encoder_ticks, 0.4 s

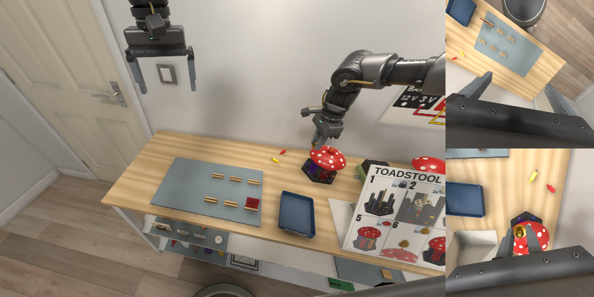R joints 117 44 -131 85 -71 21 -134, 561 -437 186, 0 -1 -100, 99 -13 0, 24. L joints 139 -5 -126 63 -84 60 145, 549 71 452, 0 0 -100, 0 100 0, 110. Torso joints 730. Base. Camera 132 -11 629, 71 -9 -70, -13 -99 0
3379,2546,563,3018,1243,2282,520,24,3625,1988,619,2762,1089,2730,3694,110,730,0,0,2048

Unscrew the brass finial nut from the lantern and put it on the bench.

3286,2477,652,3084,1263,2212,853,0,3624,1987,618,2761,1089,2731,3693,110,730,0,0,2048
